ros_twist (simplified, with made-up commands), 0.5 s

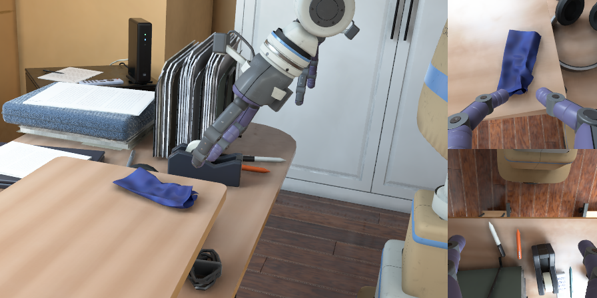R 338 -72 951, 0 0 -100, 0 100 0, 126, tips 0 -74 146, 0 74 147. L 395 381 958, 51 13 -85, -6 -98 -18, 30, tips 0 24 146, 0 -23 146. Camera 192 1032 1222, 25 -90 -35, -95 -29 7

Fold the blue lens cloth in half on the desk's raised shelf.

right_twist: {linear: {x: 0.001, y: 0.000, z: 0.000}, angular: {x: 0.00, y: 0.00, z: 0.00}}
right_gripper: {position: 0.126}
right_thumb: {thumb_x: 0.000, thumb_y: 0.000, thumb_z: 0.000}
right_index: {index_x: 0.000, index_y: 0.000, index_z: 0.000}
left_twist: {linear: {x: -0.008, y: -0.001, z: 0.013}, angular: {x: -0.06, y: 0.00, z: 0.00}}
left_gripper: {position: 0.033}
left_thumb: {thumb_x: 0.000, thumb_y: 0.006, thumb_z: 0.000}
left_index: {index_x: 0.000, index_y: -0.006, index_z: 0.000}
